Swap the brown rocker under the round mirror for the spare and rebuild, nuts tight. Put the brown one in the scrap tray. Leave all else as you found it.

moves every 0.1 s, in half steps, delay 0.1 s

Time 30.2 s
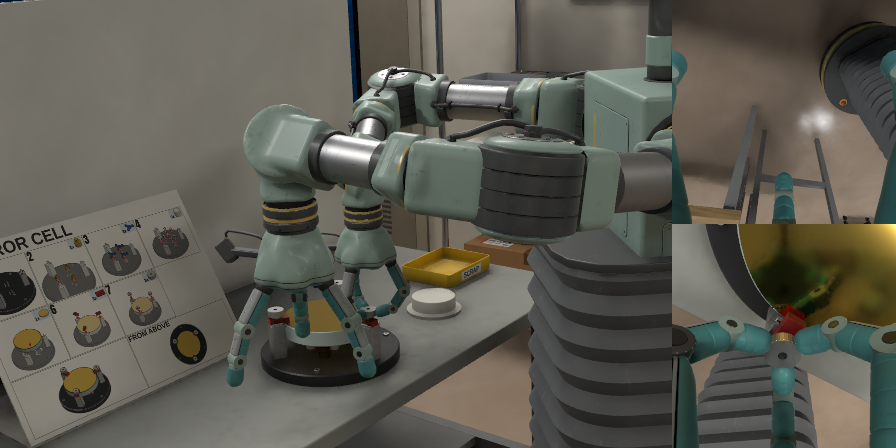C516 R502640609500600500544500590020t500481632i515508632m484508631e523562674 L480609504500600500499500600142t500582647i571459647m429459647e537554462

R502496501500350500500
R502496501500350500500
R504496501500350500500
R504496501500350500500
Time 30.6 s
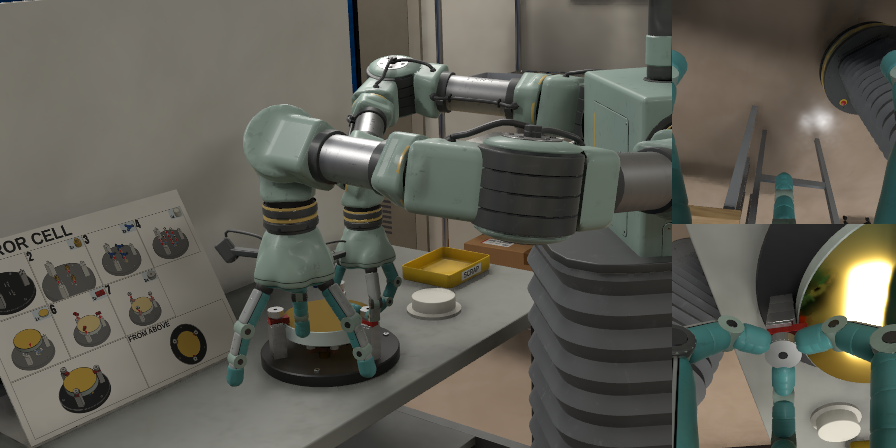C516 R502640609500600500463500593020t500481632i516508632m485509631e522557672 L480609504500600500499500600142t500582647i571459647m429459647e537554462

R504496501498350499500
R504496501500350500500
R502496501500350500500
R502496501500350500500
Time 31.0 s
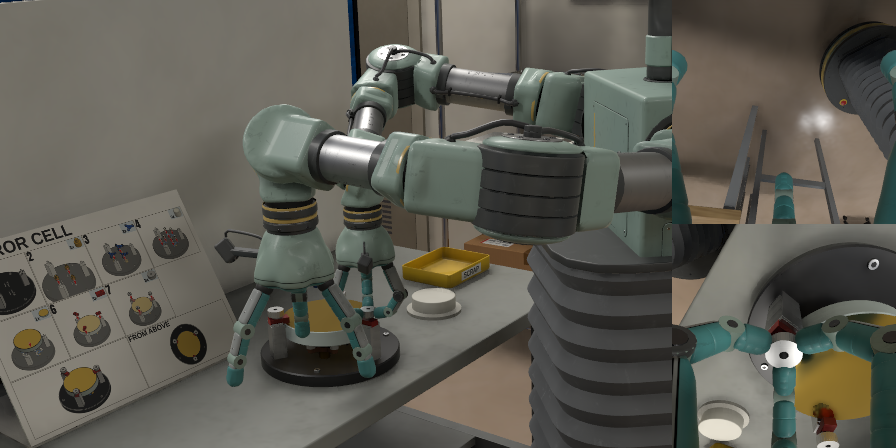C516 R502640609500600500406500534020t500481632i516509632m485509631e522552670 L480609504500600500499500600142t500582647i571459647m429459647e537554462

R502496501500356500500i495496496m506498497
R502496501500384500500t500501499i498498499m502499499
R502496501499418502500t500499500i501500500m499500500
R502496501500456500500t500498500i502501500m498501500
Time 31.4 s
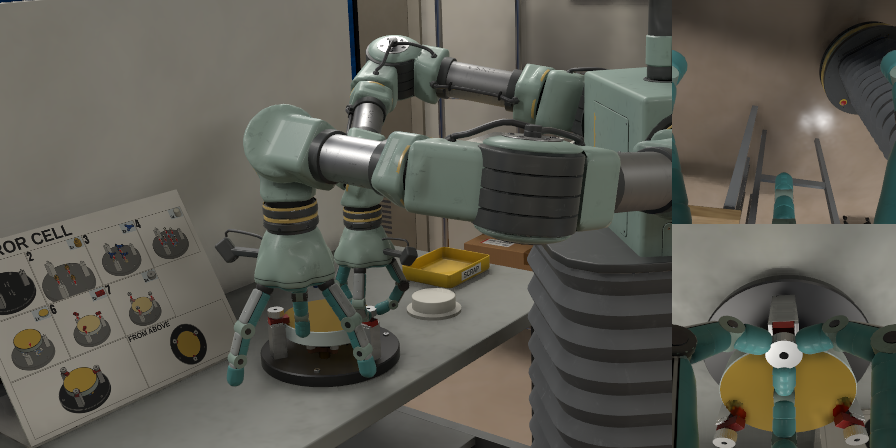C516 R502639609500600500408500461021t500481632i516509632m484509632e522549669 L480609504500600500499500600142t500582647i571459647m429459647e537554462

R501498502500480500500t500497500i503502500m498502500
Rt500496500i504502500m497503500
R501498502
Ri502502500m497501500
